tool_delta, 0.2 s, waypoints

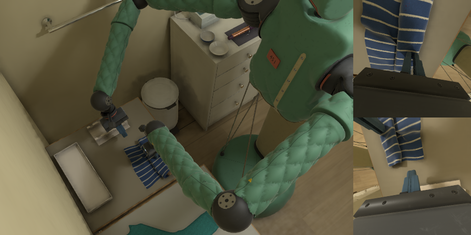R -229 1365 757, 36 90 -25, -82 18 -54, 0. L -76 1394 669, 0 100 -1, 83 0 55, 8. Base. Camera 2224, 0 85 53, 100 0 0

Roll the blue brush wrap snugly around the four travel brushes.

R500500500500500500505 L500495500500500500501 B500500500
